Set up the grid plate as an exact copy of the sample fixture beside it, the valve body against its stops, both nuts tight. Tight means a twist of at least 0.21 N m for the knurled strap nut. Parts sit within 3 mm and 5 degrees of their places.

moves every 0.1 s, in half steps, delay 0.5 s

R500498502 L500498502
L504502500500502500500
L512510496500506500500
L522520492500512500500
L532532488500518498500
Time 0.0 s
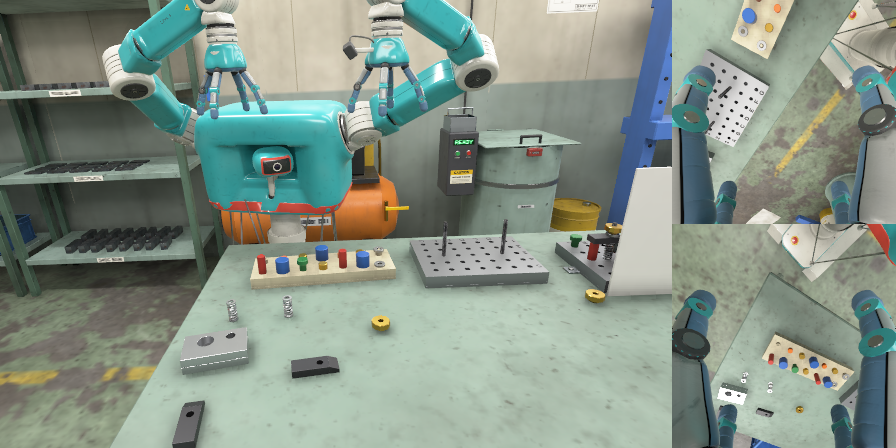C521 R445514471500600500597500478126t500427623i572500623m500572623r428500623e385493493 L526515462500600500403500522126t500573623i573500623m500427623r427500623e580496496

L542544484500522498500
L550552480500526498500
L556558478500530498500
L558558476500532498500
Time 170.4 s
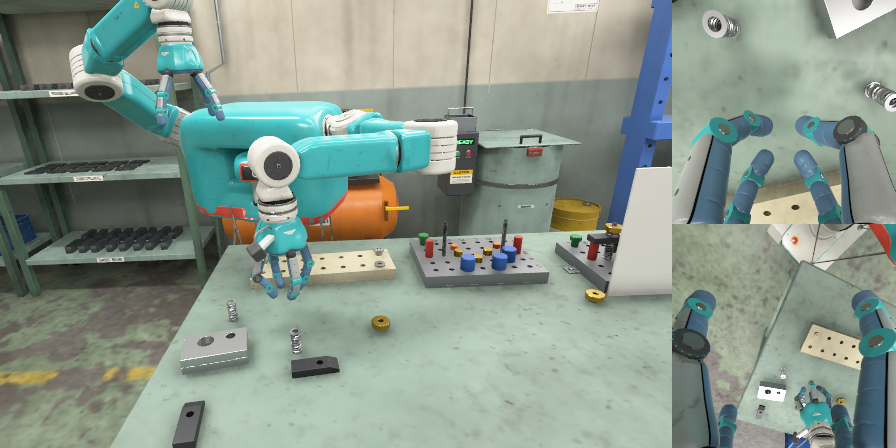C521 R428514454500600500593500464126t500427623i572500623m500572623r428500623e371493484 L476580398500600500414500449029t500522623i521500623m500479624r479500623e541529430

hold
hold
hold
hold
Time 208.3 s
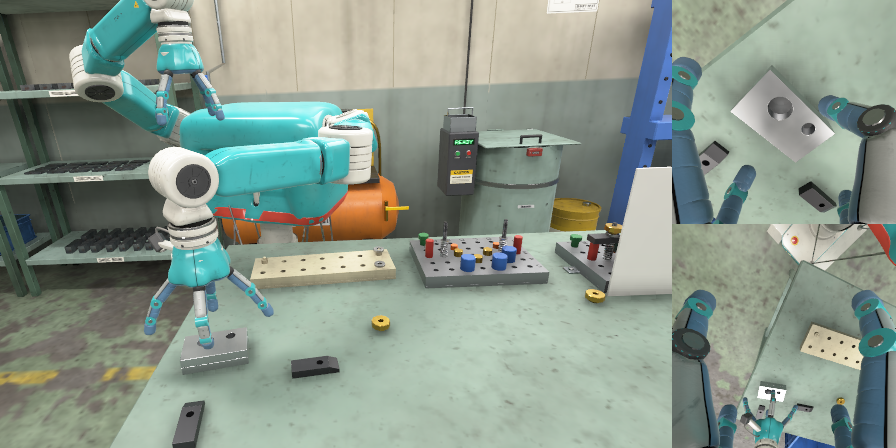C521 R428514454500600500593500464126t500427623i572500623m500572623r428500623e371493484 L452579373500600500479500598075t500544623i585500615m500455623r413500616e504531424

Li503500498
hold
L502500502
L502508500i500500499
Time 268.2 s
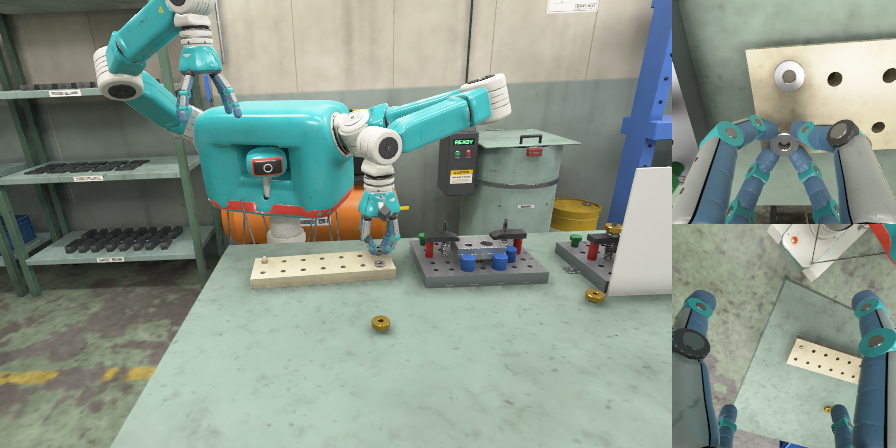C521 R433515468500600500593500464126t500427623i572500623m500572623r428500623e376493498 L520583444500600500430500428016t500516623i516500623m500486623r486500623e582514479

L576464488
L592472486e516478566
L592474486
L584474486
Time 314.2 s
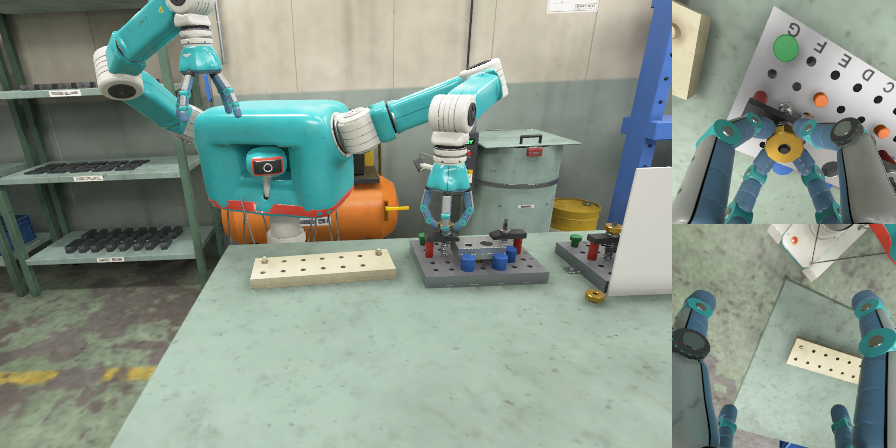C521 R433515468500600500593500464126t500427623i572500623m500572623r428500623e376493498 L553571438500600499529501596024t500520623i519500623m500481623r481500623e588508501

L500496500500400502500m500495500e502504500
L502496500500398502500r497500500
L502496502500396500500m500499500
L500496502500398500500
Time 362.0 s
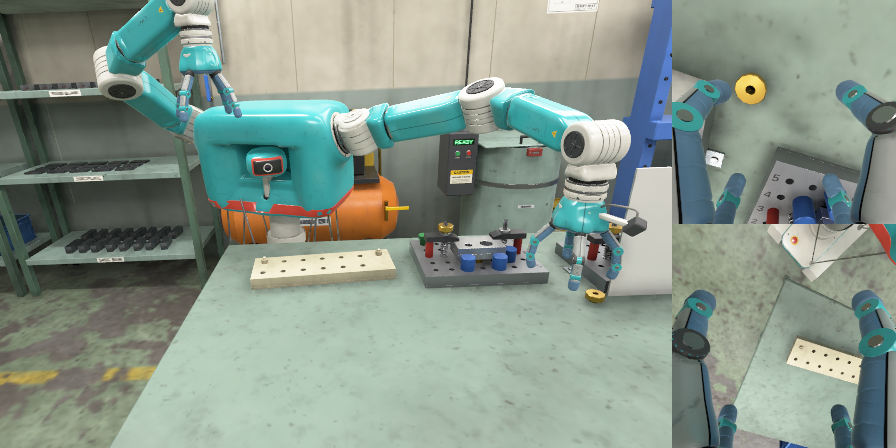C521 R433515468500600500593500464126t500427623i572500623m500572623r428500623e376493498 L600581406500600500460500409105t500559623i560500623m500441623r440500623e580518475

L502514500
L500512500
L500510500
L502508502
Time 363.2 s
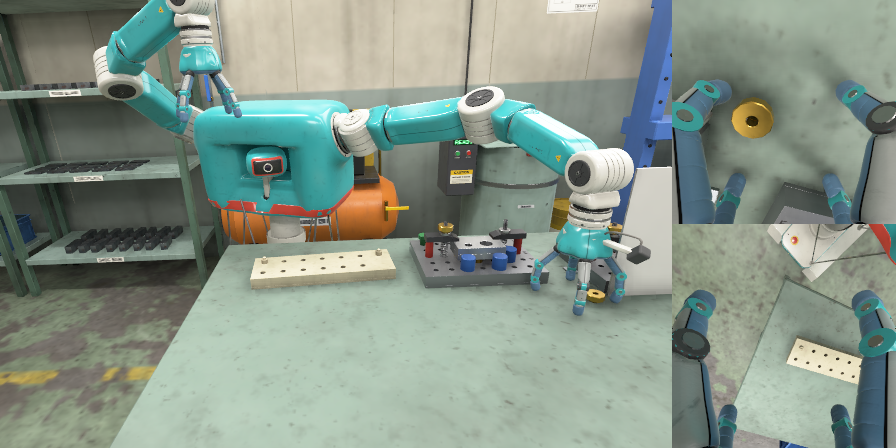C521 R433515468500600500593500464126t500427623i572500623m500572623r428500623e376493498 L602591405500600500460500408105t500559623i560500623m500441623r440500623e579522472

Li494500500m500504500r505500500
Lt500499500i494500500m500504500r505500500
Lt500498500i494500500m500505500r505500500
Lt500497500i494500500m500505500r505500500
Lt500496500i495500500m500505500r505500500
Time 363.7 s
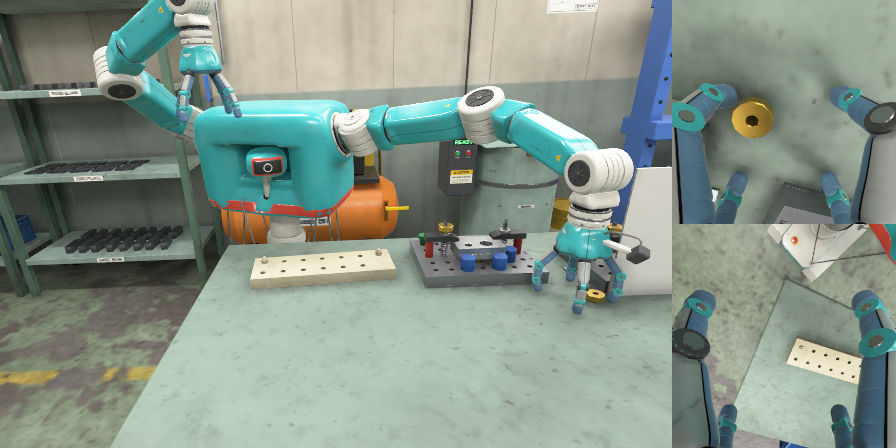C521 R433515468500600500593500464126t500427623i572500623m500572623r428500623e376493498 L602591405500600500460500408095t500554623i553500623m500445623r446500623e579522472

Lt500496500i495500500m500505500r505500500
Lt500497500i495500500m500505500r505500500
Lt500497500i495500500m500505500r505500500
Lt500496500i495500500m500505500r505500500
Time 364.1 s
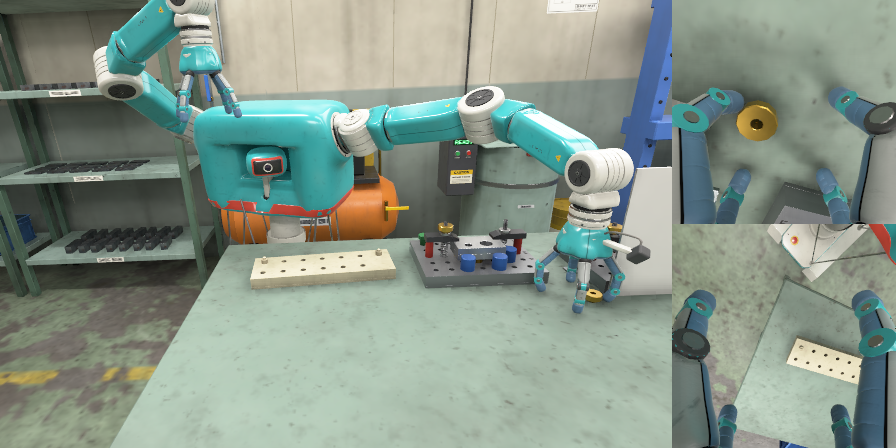C521 R433515468500600500593500464126t500427623i572500623m500572623r428500623e376493498 L602591405500600500460500408088t500552623i547500623m500450623r451500623e579522472

Lt500496500i495500500m500505500r505500500
Lt500496500i495500500m500505500r505500500
Lt500495500i495500500m500505500r505500500
Lt500495500i495500500m500505500r505500500
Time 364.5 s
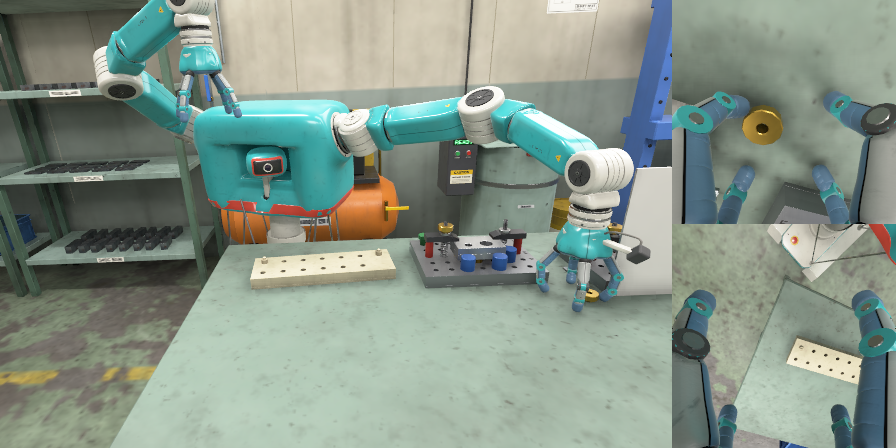C521 R433515468500600500593500464126t500427623i572500623m500572623r428500623e376493498 L602591405500600500460500408078t500547623i542500623m500456623r457500623e579522472

Lt500495500i495500500m500505500r505500500
Lt500495500i495500500m500505500r505500500
Lt500495500i495500500m500505500r505500500
Lt500494500i495500500m500505500r505500500
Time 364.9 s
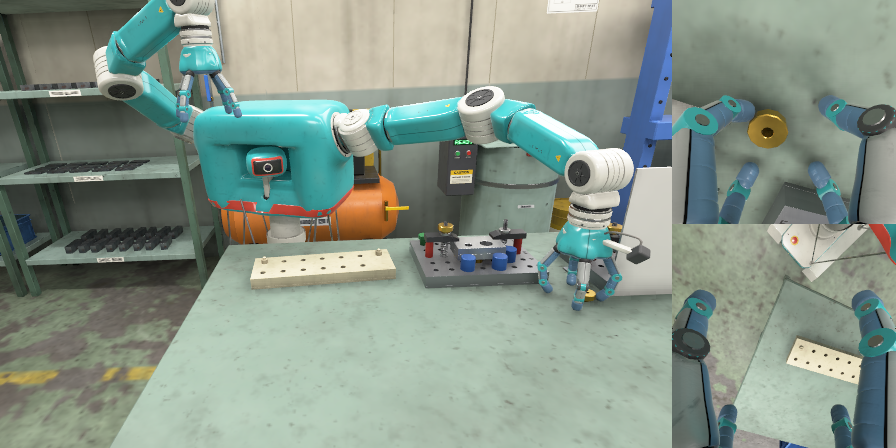C521 R433515468500600500593500464126t500427623i572500623m500572623r428500623e376493498 L602591405500600500460500408068t500543623i538500623m500461623r462500623e579522472

Lt500494500i495500500m500505500r505500500
Lt500494500i495500500m500505500r505500500
Lt500494500i495500500m500505500r505500500
Lt500494500i495500500m500505500r505500500
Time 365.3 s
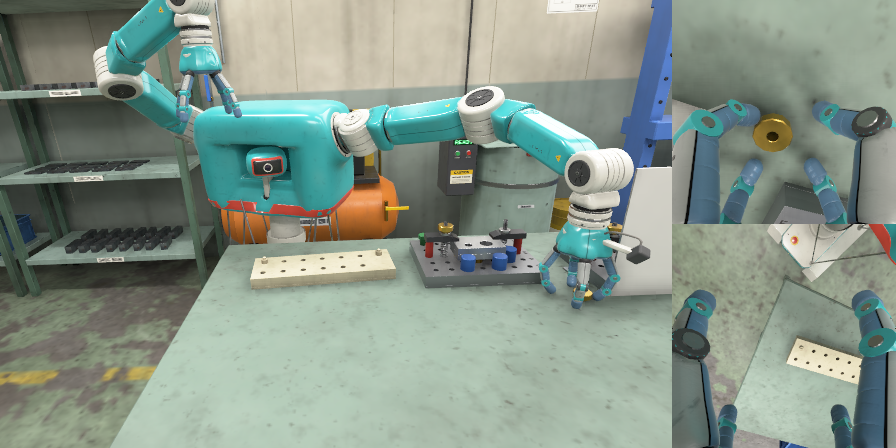C521 R433515468500600500593500464126t500427623i572500623m500572623r428500623e376493498 L602591405500600500460500408057t500537623i533500623m500466623r468500623e579522472

Lt500494500i494500500m500505500r505500500
Lt500494500i494500500m500506500r505500500
Lt500494500i494500500m500506500r505500500
Lt500494500i494500500m500506500r505500500
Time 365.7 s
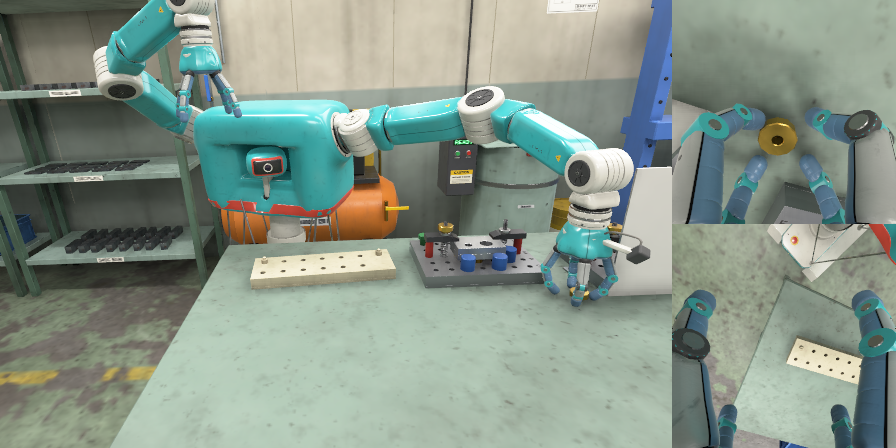C521 R433515468500600500593500464126t500427623i572500623m500572623r428500623e376493498 L602591405500600500460500408042t500528623i527500623m500472623r474500623e579522472

Lt500494500i494500500m500506500r505500500
Lt500499500i499500500m500506500r505500500
Lt500496498i495500497m500504498r504500498
Lt500493497i489500495m500509496r508500496
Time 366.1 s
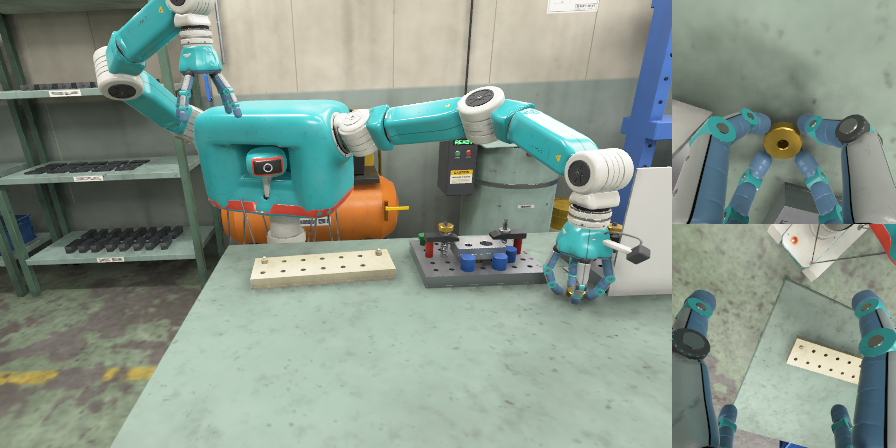C521 R433515468500600500593500464126t500427623i572500623m500572623r428500623e376493498 L602591405500600500460500408031t500522624i522500624m500478623r479500623e579522472

Lt500492496m500509495r509500495
Lt500493497
hold
Lr508500497
L500494500t500492497i488500495m500510496r510500496
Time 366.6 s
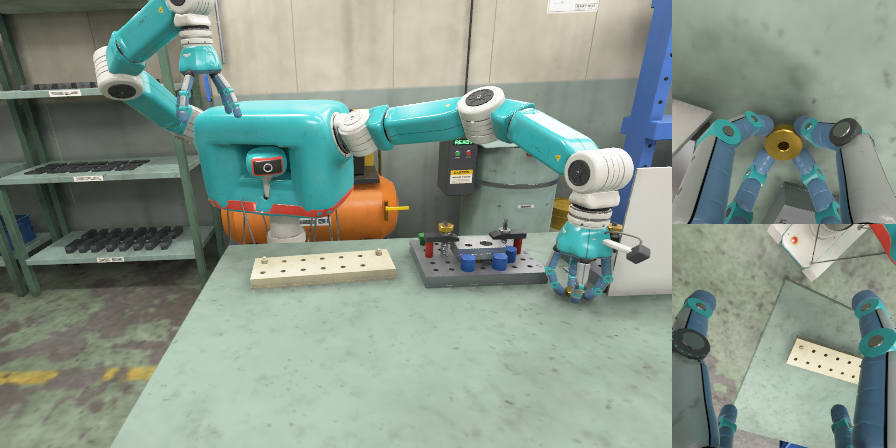C521 R433515468500600500593500464126t500427623i572500623m500572623r428500623e376493498 L602591405500600500460500408025t500520624i520500624m500481624r481500623e579522472

L502484502t500490495i485500493m500513494r513500494
L500474502t500489495m500514493
L496466508i485500493r514500493
L490460514
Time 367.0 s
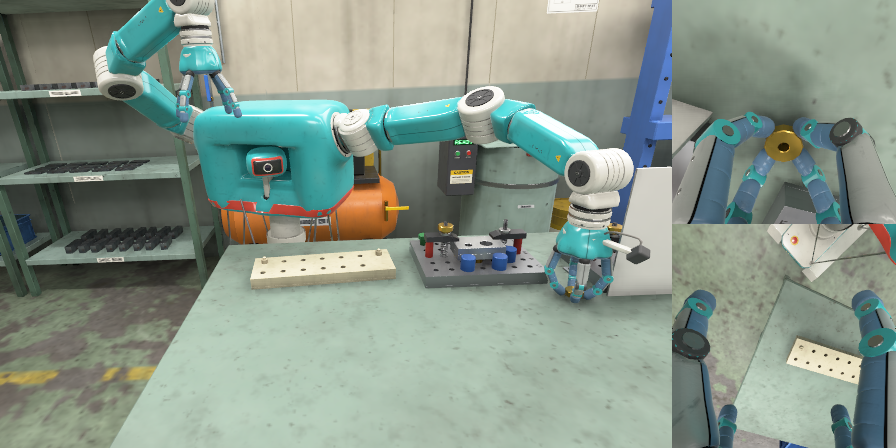C521 R433515468500600500593500464126t500427623i572500623m500572623r428500623e376493498 L602591405500600500460500408024t500519623i520500623m500481623r482500623e579522472

L482448524
L478438534
L474430540500498500500
L472430542500496500500
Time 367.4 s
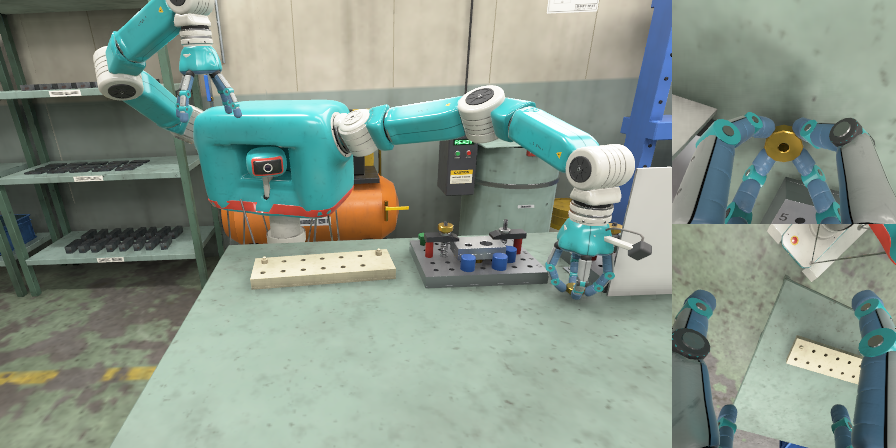C521 R433515468500600500593500464126t500427623i572500623m500572623r428500623e376493498 L602587405500600500460500408024t500519623i519500623m500482623r482500623e580521474

L474442542502486500500
L476458540502474502500
L478470540500466502500
L480476542500464500500
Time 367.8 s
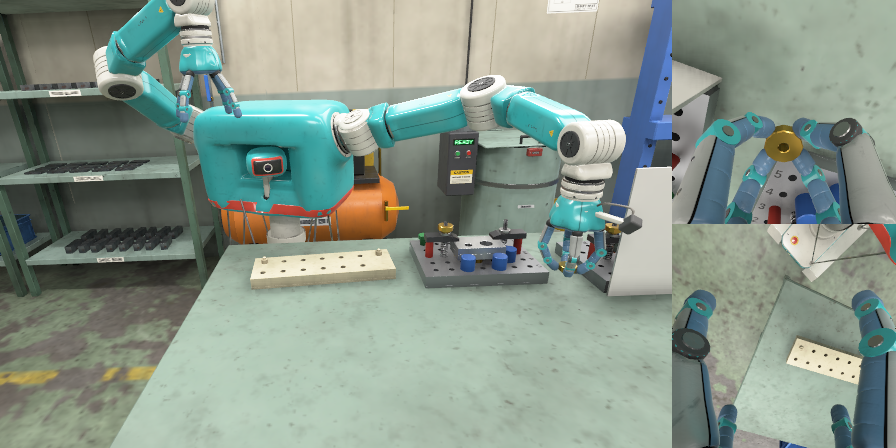C521 R433515468500600500593500464126t500427623i572500623m500572623r428500623e376493498 L597575411500600500461500408024t500519623i519500623m500482623r482500623e583514483

L480478542500464500500
L480480542500464502500
L486484534500466502500e506496532
L492488524502466500500
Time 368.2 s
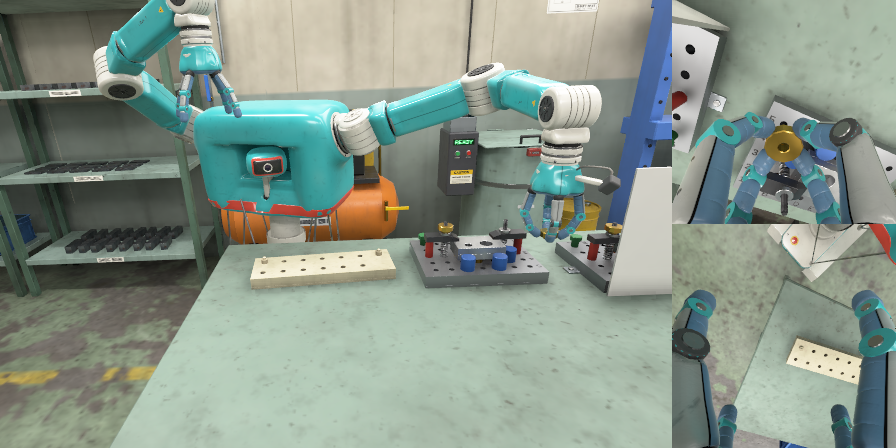C521 R433515468500600500593500464126t500427623i572500623m500572623r428500623e376493498 L591566420500600500477500403024t500519623i519500623m500482623r482500623e586509493

L492494516502464500500
L494496514500464500500
L494496514500466500500
L494498514500466500500
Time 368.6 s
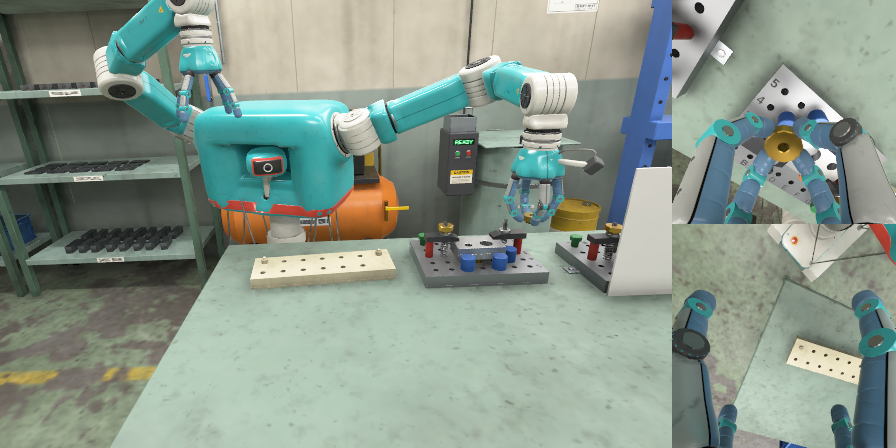C521 R433515468500600500593500464126t500427623i572500623m500572623r428500623e376493498 L588562428500600500500500400024t500519623i519500623m500482623r482500623e587506501

L496498512500464500500
L498496512500464500500
L496496512500466502500
L494498512500466502500
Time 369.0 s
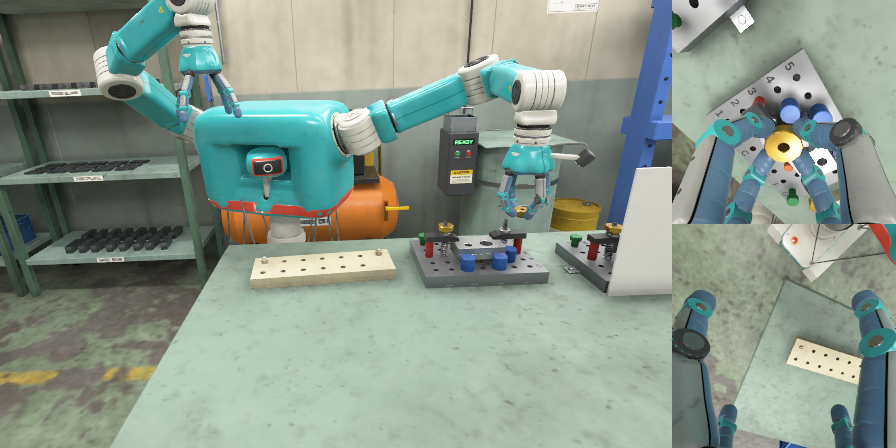C521 R433515468500600500593500464126t500427623i572500623m500572623r428500623e376493498 L586562431500600500527500404024t500519623i519500623m500482623r482500623e587505504

L494498514500466500500
L496496514500464500500
L494496512500466500500
L494498512500466500500e502500510
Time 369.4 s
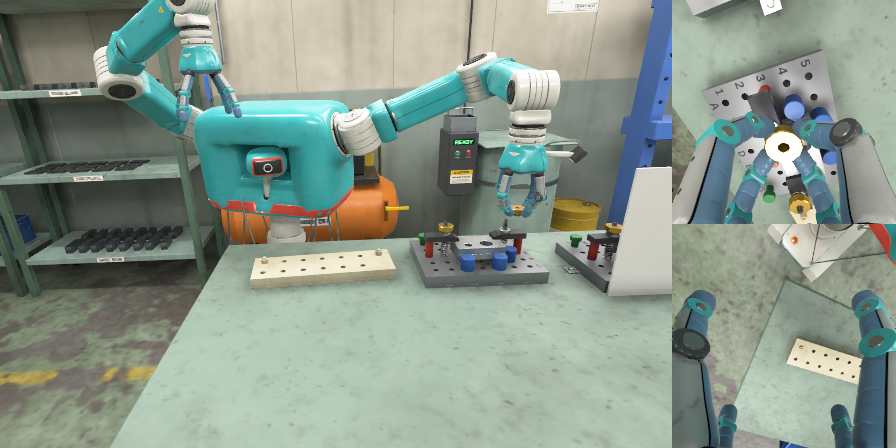C521 R433515468500600500593500464126t500427623i572500623m500572623r428500623e376493498 L585562434500600500552500414024t500519623i519500623m500482623r482500623e587504507

L496500510500466500500e502502510
L498504508500468500500
L500508506500472500500
L500508502500476500500
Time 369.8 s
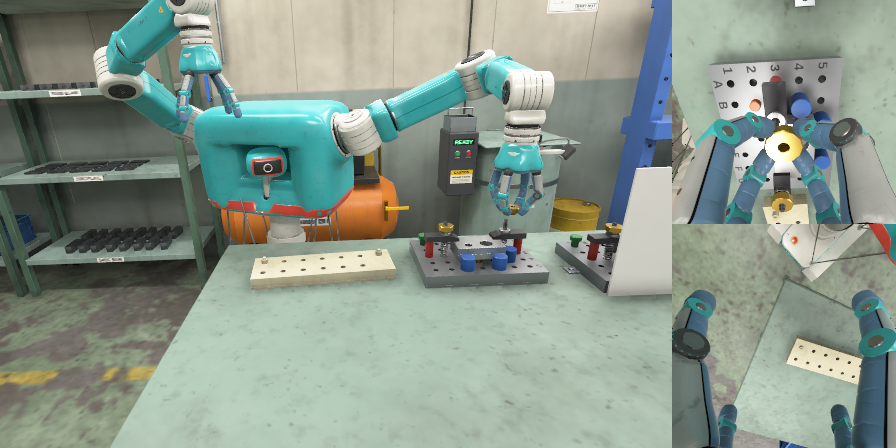C521 R433515468500600500593500464126t500427623i572500623m500572623r428500623e376493498 L584562437499600500574501433024t500519623i519500623m500482623r482500623e587503509

L500506500500484500500
L500504500500490500500
L500500502
L500496502500498500500
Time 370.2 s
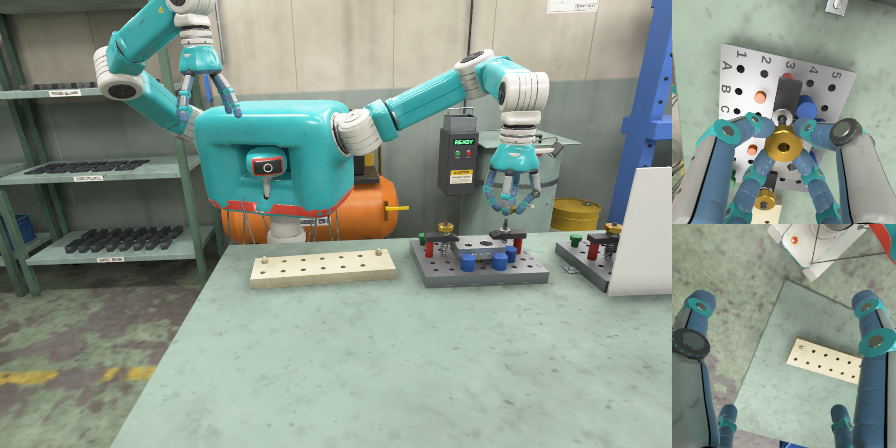C521 R433515468500600500593500464126t500427623i572500623m500572623r428500623e376493498 L583563438500600500587500451024t500519623i519500623m500482623r482500623e587502510

hold
Li485501493m501514494r513501494
hold
L500498500
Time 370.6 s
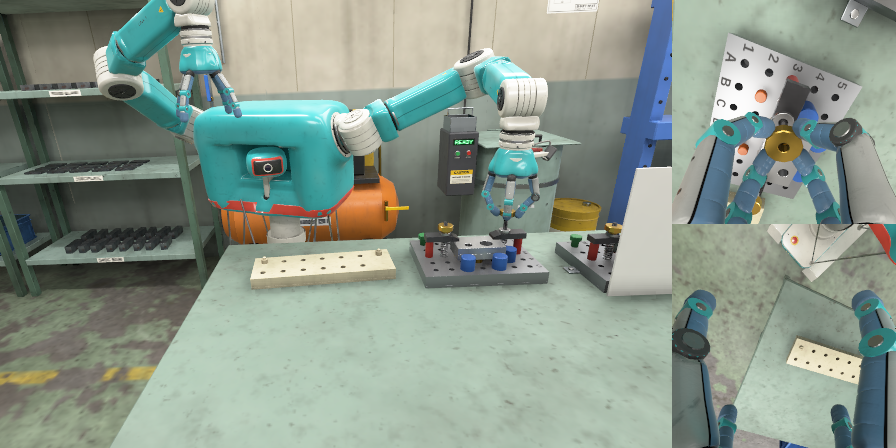C521 R433515468500600500593500464126t500427623i572500623m500572623r428500623e376493498 L583565438500600500592500461024t500519623i519500623m500482623r482500623e587502510

L500502500
L500502500
L500502502
L500502502
L500502502
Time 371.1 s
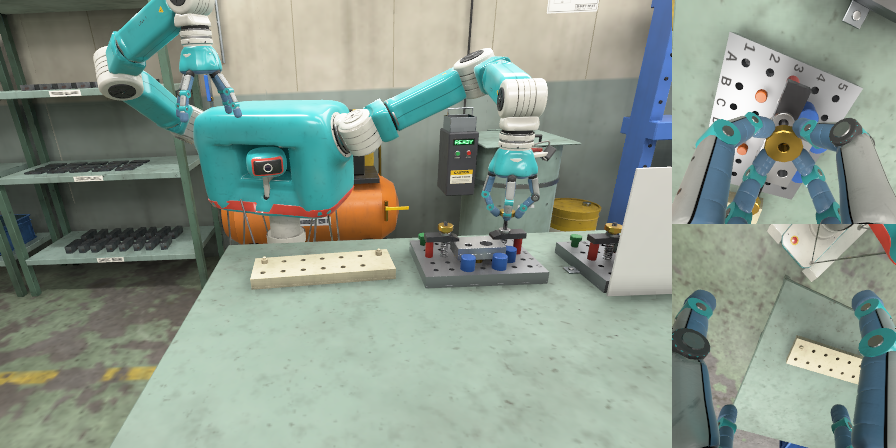C521 R433515468500600500593500464126t500427623i572500623m500572623r428500623e376493498 L583565438500600500592500461024t500519623i519500623m500482623r482500623e587502510

hold
hold
hold
L500500502
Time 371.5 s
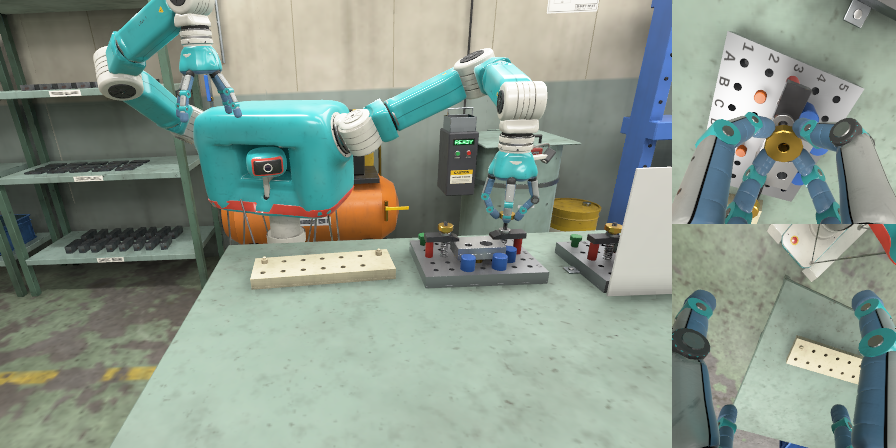C521 R433515468500600500593500464126t500427623i572500623m500572623r428500623e376493498 L583567438500600500592500461024t500519623i519500623m500482623r482500623e587502510

L500506502
L500508500
L500506500
L500504502
L500504502
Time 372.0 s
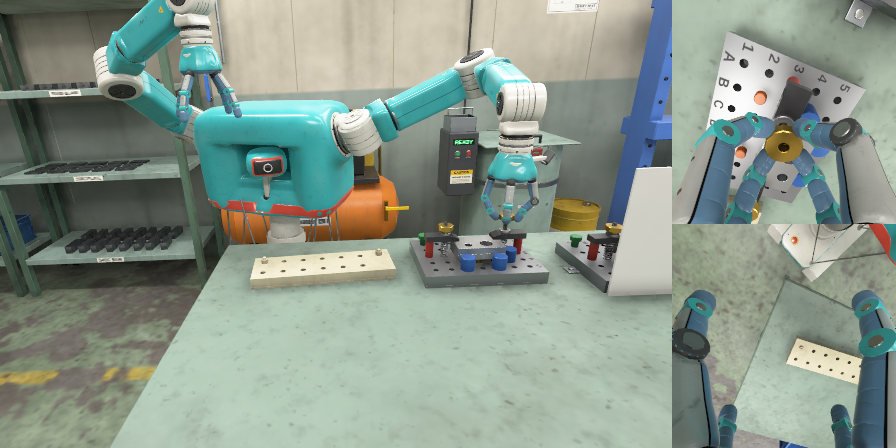C521 R433515468500600500593500464126t500427623i572500623m500572623r428500623e376493498 L583568438500600500592500461024t500519623i519500623m500482623r482500623e587502510

L500504502
L500502502
Lt500489495i484501493m501515493r514501494
Lt500487494i482501492m501517492r516501493
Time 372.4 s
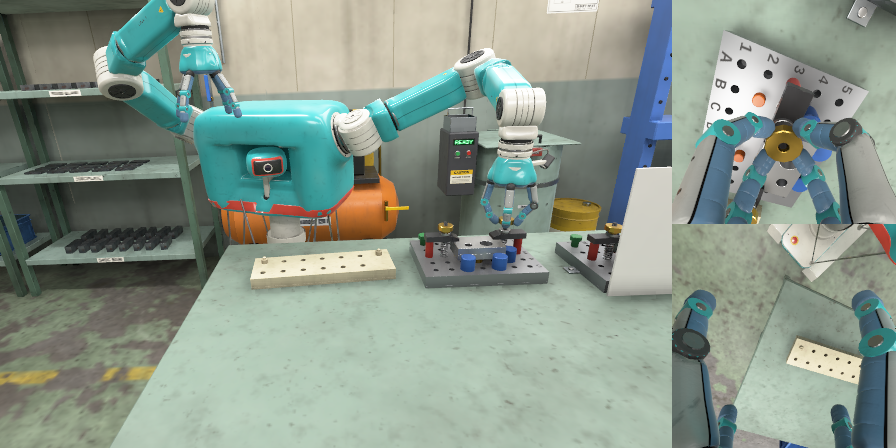C521 R433515468500600500593500464126t500427623i572500623m500572623r428500623e376493498 L583570438500600500592500461024t500519623i519500623m500482623r482500623e587502509

Lt500486493i480501490m501519490r518501491
Lt500485493i480501490m501520490r519501491
L500500502500504500500i480501490m501520490r519501491
L500500502500522500500i480501490m501519490r519501490
L500500502500542500500
L502500502500568500500
L502500502500590500500e504510502
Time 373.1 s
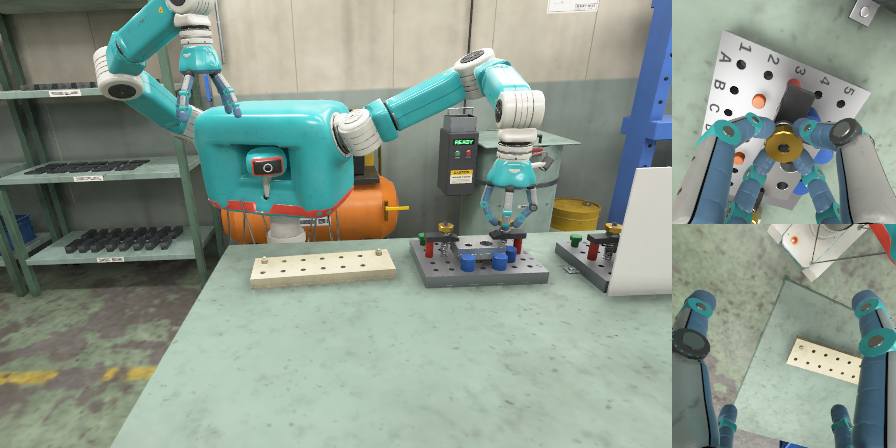C521 R433515468500600500593500464126t500427623i572500623m500572623r428500623e376493498 L583570438500600500592500461023t500519623i519500623m500482623r482500623e587502509

L502500502500600500500e506512502
L502500502500602500500e504508500
L502500502500602500500e502506500
L502500502500602500500e502506500
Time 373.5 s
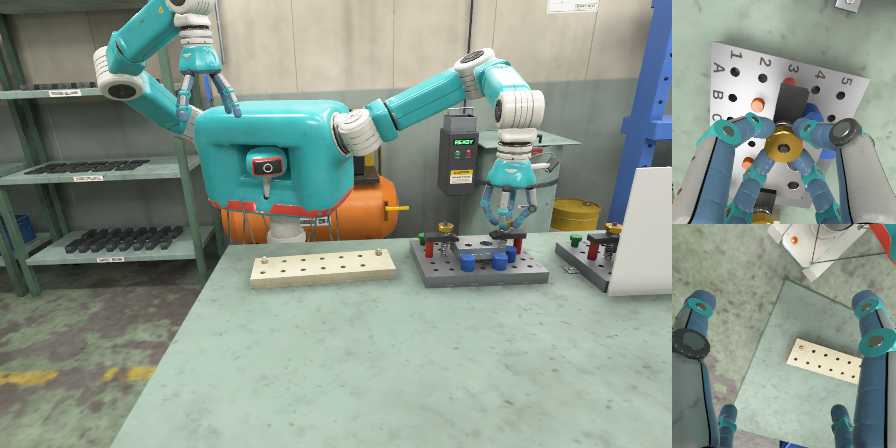C521 R433515468500600500593500464126t500427623i572500623m500572623r428500623e376493498 L583570438500600500570500429023t500518623i519500623m500482623r482500623e587503509

L502500502500600500500e502506500
L500500500500602500500e502506500
L500500500500602500500e502506498
L500498500500602500500e504506500
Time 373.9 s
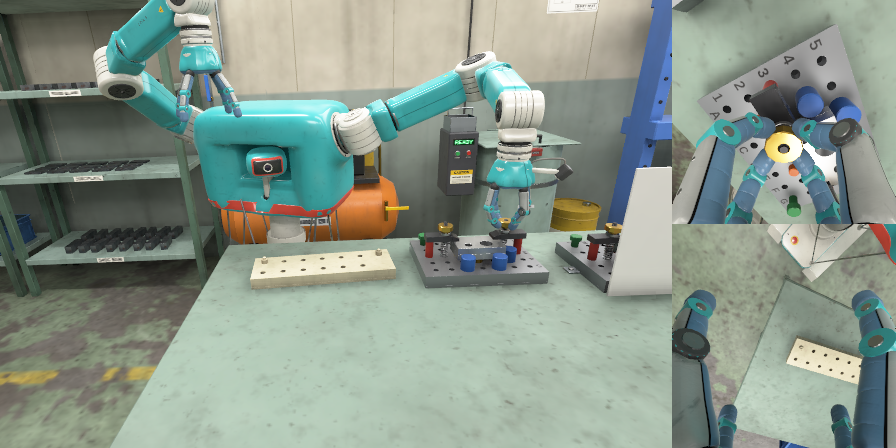C521 R433515468500600500593500464126t500427623i572500623m500572623r428500623e376493498 L583570438500600500503500400023t500518623i519500623m500482623r482500623e588505510

L500500502500602500500
L500500502500602500500
L500498500500600500500t500487494i482501492m501518491r517501492
L500498500500600500500t500486493i480501490m501520490r519501491
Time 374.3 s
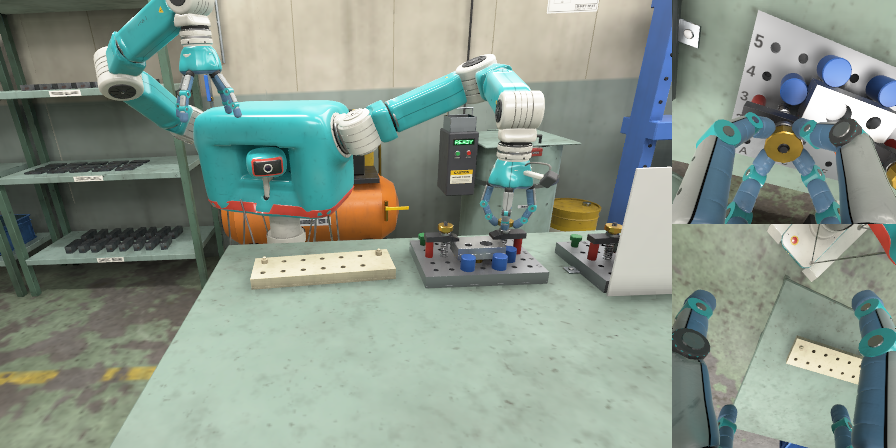C521 R433515468500600500593500464126t500427623i572500623m500572623r428500623e376494498 L583570438500600500442500419023t500518623i519500623m500482623r482500623e588506510

L500498500500600500500i480501490r519501491e502510500
L500498500500600500500i480501490r519501490e504512500
L500498500500600500500i480501490m501520489r519501490
L500498502500600500500
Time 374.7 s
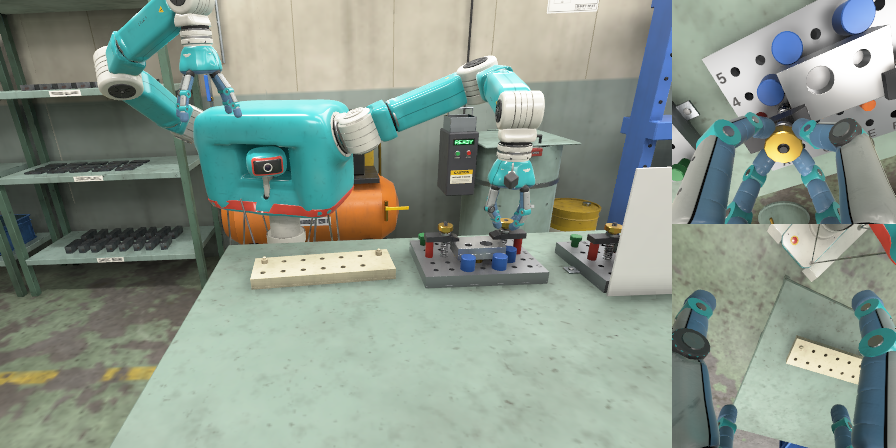C521 R433515468500600500593500464126t500427623i572500623m500572623r428500623e376493498 L583570438500600500402500480023t500518623i519500623m500482623r482500623e588506510

L500498502500600500500
L500498500500596500500
L500498500500578500500
L500498500500556500500e502508500
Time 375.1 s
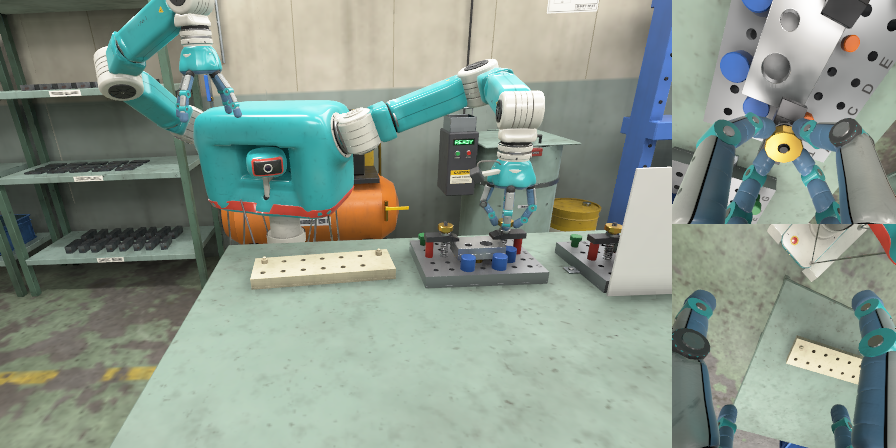C521 R433514468500600500593500464126t500427623i572500623m500572623r428500623e376493498 L583570438500600500415500553023t500518623i519500623m500482623r482500623e589508510

L500498500500530500500
hold
hold
Lt500488494i483501492m501517492r516501492
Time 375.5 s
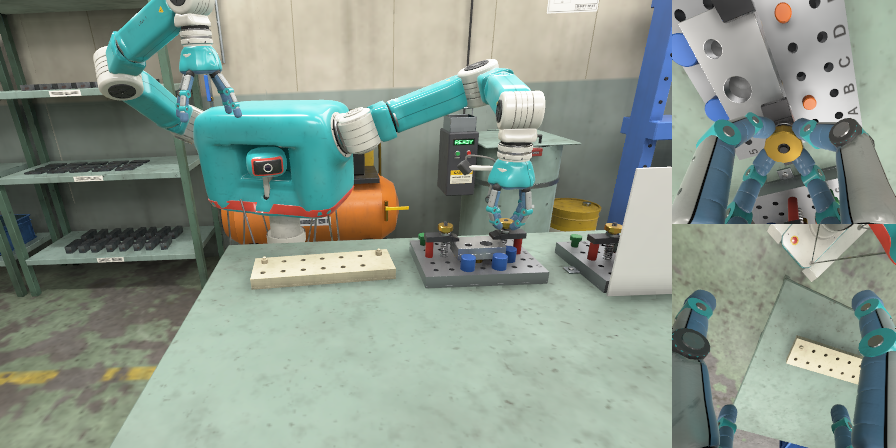C521 R433515468500600500593500464126t500427623i572500623m500572623r428500623e376493498 L583570438500600500468500595023t500518623i519500623m500482623r482500623e589508510

Lt500492496i489501495m500511495r510501495
Lt500497499i496500499m500504499r504500499
Lt500501500i501500500m500499500r499500500
Lt500502500i502500500m500498500r498500500
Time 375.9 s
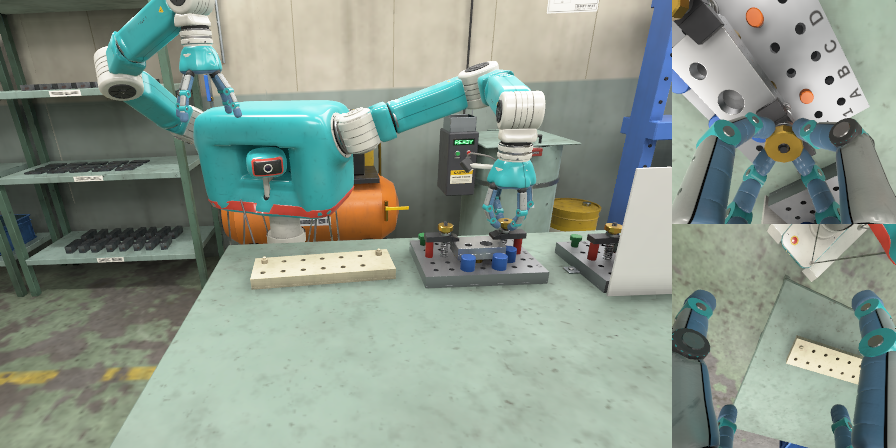C521 R433515468500600500593500464126t500427623i572500623m500572623r428500623e376494498 L583570438500600500480500598025t500519623i519500624m500481623r481500623e589509510

Lt500503500i503500500m500497500r497500500
Lt500504500i504500500m500496500r496500500
L500498502t500505500i505500500m500494500r495500500
hold
Lm500497500r497500500
hold
L500496502500498500500
L500496502500478500500
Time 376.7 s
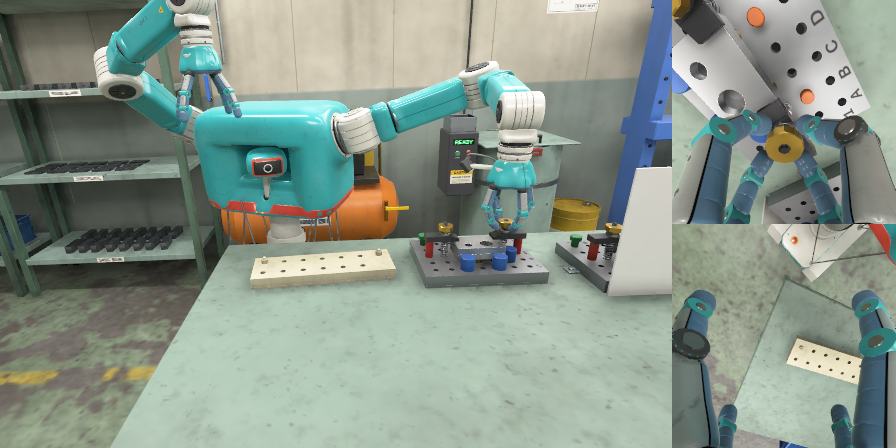C521 R433515468500600500593500464126t500427623i572500623m500572623r428500623e376494498 L583571438500600500481500598036t500525624i524500624m500476623r476500623e589509510

L500496502500454500500
L500496500500424500500
L502496500500402500500
L502498500500394500500e500498500
L500498502500392500500e502500502
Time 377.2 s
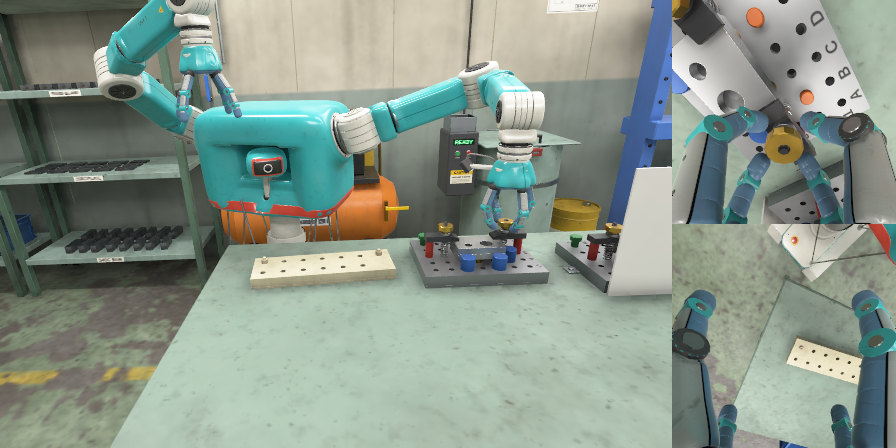C521 R433515468500600500593500464126t500427623i572500623m500572623r428500623e376494498 L583571438500600500474500597039t500526623i526500624m500474623r474500623e589509510

L500496502500392500500e500498502
L500496502500392500500e498496500
L500496502500392500500e498496500
L500496500500390500500e498494500
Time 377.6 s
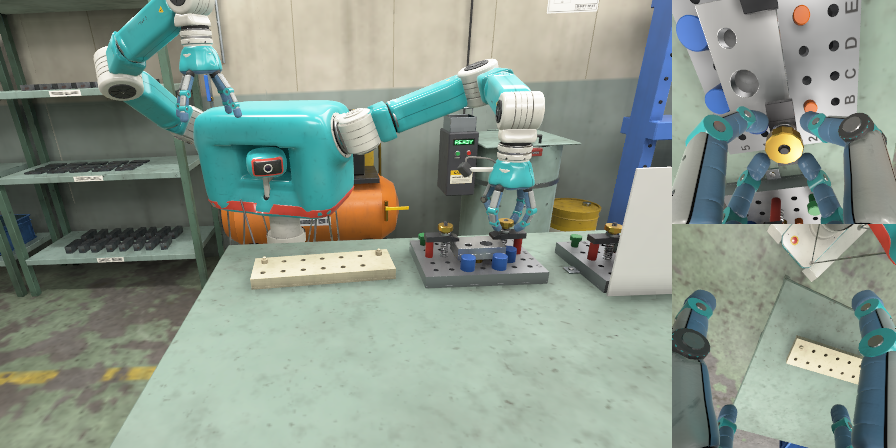C521 R433515468500600500593500464126t500427623i572500623m500572623r428500623e376493498 L583571438500600500420500560039t500526623i526500624m500474623r474500623e589508510

L500496500500390500500e498494500
L500498502500390500500e498494500
L500498502500390500500e498494500
L500496502500392500500e498494500
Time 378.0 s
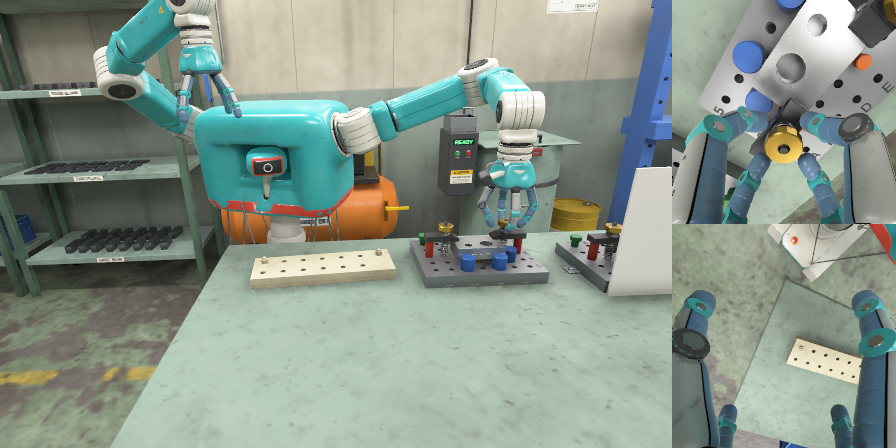C521 R433515468500600500593500464126t500427623i572500623m500572623r428500623e376493498 L583571438500600500400500493039t500526623i526500624m500474623r474500623e589507510

L500496500500392500500e496494500
L500496500500392500500e496494498
L500496500500392500500e498494498
L502496502500390500500e498494500
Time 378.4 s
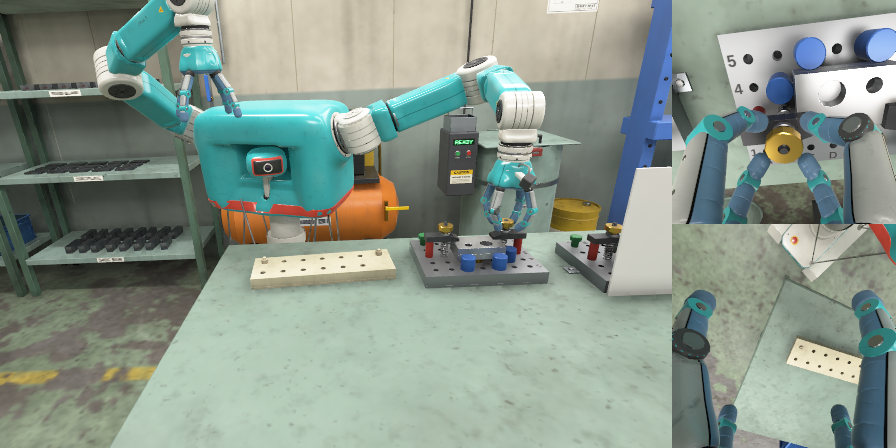C521 R433515468500600500593500464126t500427623i572500623m500572623r428500623e376493498 L583571438500600500437500422039t500526623i526500624m500474623r474500623e588506510

L500498502500390500500e498494498
L500498500500390500500e498494498
L500496500500392500500e496494498
L500496502500392500500e496494498
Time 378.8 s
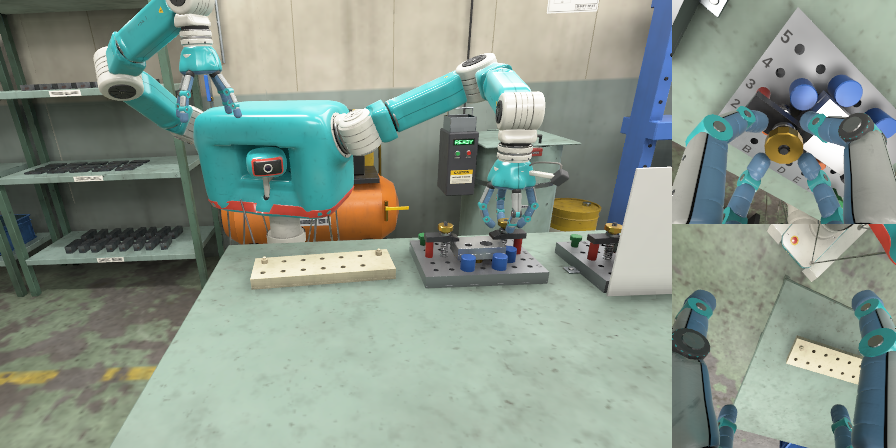C521 R433514468500600500593500464126t500427623i572500623m500572623r428500623e376493498 L583571438500600500523500403039t500526623i526500624m500474623r474500623e588504510

L500496502500390500500e496494500
L500498502500390500500e498494498
L502498502500390500500e498494498
L500498500500392500500e496494498
